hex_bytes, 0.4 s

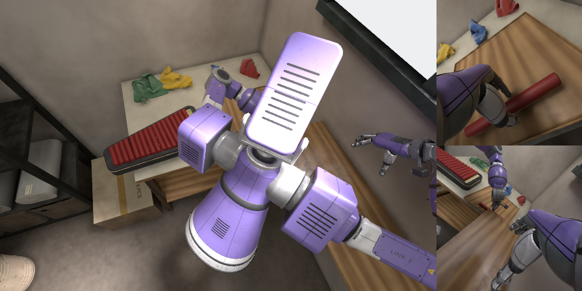R 500 634 325, 0 100 0, -43 0 90, 96, tips 15 -12 123, 21 106 124, 4 106 125, -13 107 122. L 234 976 672, 6 99 -12, 38 -14 -92, 24, tips 15 -19 124, 15 -73 126, 6 -44 74, -10 -41 66. Base. Camera 1006, 0 86 51, 100 0 0

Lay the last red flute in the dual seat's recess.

8008008008008008000008008008008008008008008008008008008007A0800807800800800C14800800800800800800800800800800800800800800800
